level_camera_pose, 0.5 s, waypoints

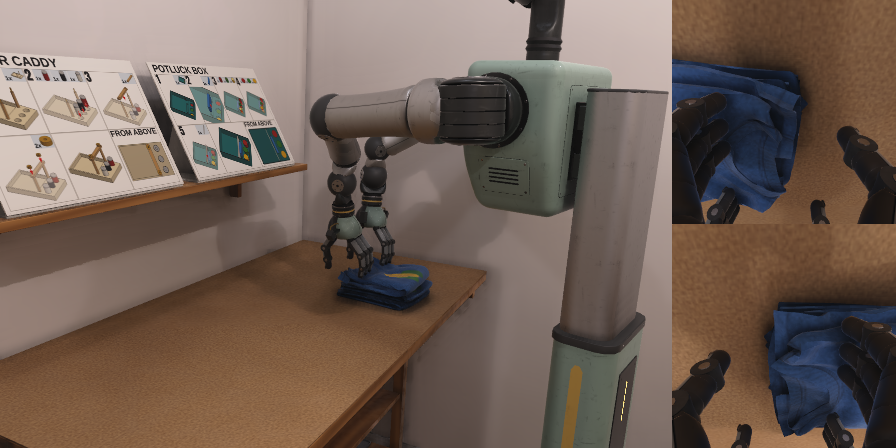R 110 482 1703, -3 99 -11, 88 -3 -48, 94, tips 0 -56 145, 23 55 147, 0 55 147, -23 55 147. L 45 482 1595, 9 99 8, -87 4 49, 93, tips 0 56 145, 23 -55 147, 0 -55 147, -23 -55 147. Base. Camera 1363, 1 22 97, 100 -4 0
R527621676497599489588497452094t500500500i500500500m500500500r500500500 L511620649509599508413504549093t500500500i500500500m500500500r500500500 B500500500

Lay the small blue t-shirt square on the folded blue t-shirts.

R528620675495600492587500451069t500513500i500487500m500487500r500487500 L513620649505600508413500549068t500487500i500513500m500514500r500514500
